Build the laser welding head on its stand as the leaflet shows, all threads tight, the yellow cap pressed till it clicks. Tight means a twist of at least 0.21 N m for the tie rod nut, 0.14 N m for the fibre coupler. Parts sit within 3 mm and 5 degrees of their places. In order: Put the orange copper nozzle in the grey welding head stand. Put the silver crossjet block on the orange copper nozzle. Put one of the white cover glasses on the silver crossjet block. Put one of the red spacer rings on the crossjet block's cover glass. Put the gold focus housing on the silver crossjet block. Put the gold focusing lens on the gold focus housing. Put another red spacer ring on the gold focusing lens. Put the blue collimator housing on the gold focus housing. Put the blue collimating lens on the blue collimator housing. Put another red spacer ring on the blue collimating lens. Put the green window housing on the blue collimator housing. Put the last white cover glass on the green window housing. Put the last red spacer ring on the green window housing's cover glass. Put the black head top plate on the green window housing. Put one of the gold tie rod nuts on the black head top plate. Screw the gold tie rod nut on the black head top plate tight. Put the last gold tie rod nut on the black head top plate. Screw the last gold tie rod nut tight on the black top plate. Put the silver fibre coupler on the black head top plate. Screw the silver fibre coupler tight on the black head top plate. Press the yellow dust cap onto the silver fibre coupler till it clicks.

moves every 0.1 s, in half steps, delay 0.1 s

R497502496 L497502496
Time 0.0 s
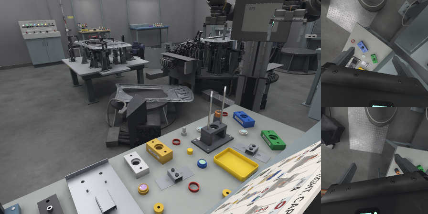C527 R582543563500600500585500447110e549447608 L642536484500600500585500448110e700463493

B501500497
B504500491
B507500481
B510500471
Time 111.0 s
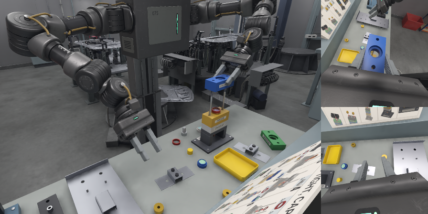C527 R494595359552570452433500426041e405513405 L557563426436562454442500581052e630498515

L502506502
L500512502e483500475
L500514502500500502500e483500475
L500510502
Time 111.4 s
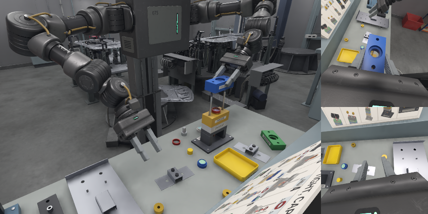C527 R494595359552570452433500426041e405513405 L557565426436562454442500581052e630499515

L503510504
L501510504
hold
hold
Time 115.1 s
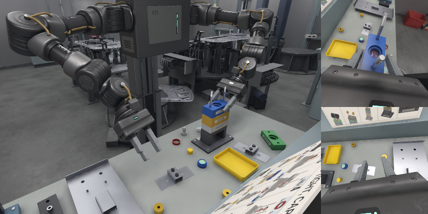C527 R494595359552571452433500426041e405513405 L556592427436562454442500581066e627518511

R564538542503476504500 L548464533
R580546553503470505500e553518479 L553464538500498500500e521458524
R590550559503466505500e563520477 L554478534500490500500
R590552561504464507500e569526479 L552494526502482500500
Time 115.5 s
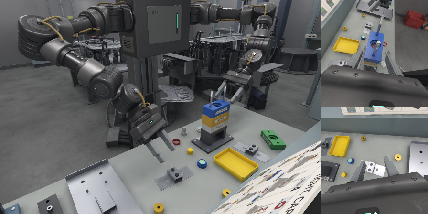C527 R508603368558573464448500415052e415516401 L566584433437562453440501580066e633511519

R590554559504464507500e572530483 L556506523504476497500
R590554557503462505500e579530486 L565510525504468497500
R585554556501464506500 L572516530502464498500
R578546551501468506500 L576518533502464498500
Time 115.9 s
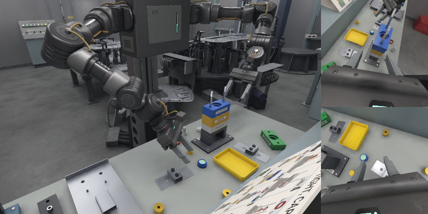C527 R526615380562576482473500404052e433521396 L578585438448564443426500567066e638510529

R562536542501476506500 L577520535504462497500
R541524528501484504500 L573520536504462499500
R522514516500490502500 L570518534504462499500
R508506507 L570518534504462499500
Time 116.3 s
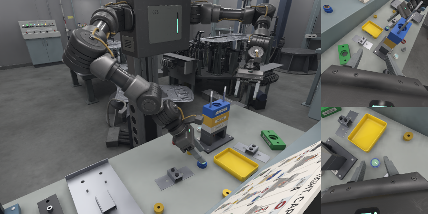C527 R538621388561579493488500401052e448526396 L594589446467566432410500544066e643512542

L570518534504462499500e506494521
R502500502 L573518536504462499500
L575516535506462499500
L575518537506462499500
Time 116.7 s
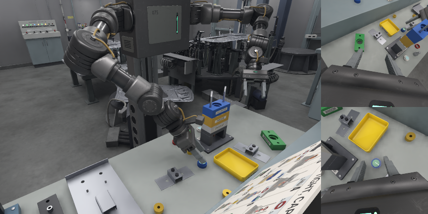C527 R538621388561579493489500401052e449526396 L608592453487568428402499517066e645513552

L570518534504466499500
L562518532504470499500
L550514526502474500500
L534510517502482500500
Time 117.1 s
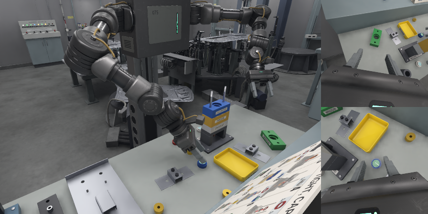C527 R538621388561579493489500401052e449526396 L622595460505570429400500493066e646514560

L520508508502490500500
hold
L502504502
hold
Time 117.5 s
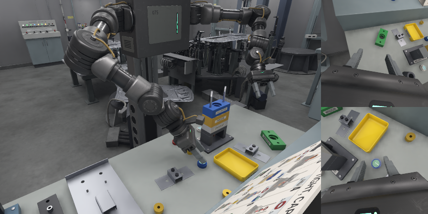C527 R538621388561579493489500401052e449526396 L625595461509571430401500487066e646514561

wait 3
L502504502
hold
hold
R506514501 L502504502
R510524498
